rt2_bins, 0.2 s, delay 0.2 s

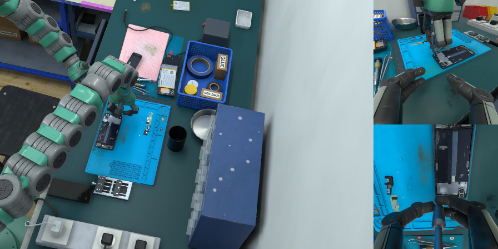R 685 182 41, 0 0 -100, -90 43 0, 0, tips 0 -9 130, 12 6 131, -12 9 131. L 611 279 51, 47 -72 -52, -84 -54 0, 40, tips 0 29 145, 12 -28 146, -12 -28 147. Camera 455 -762 1531, 26 48 -84, 95 -29 13

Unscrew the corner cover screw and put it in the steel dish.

0 128 128 130 128 128 128 255 128 128 128 128 128 128 128 128 128 128 128 128 128 128 128 174 128 128 128 128 128 128 128 128 128
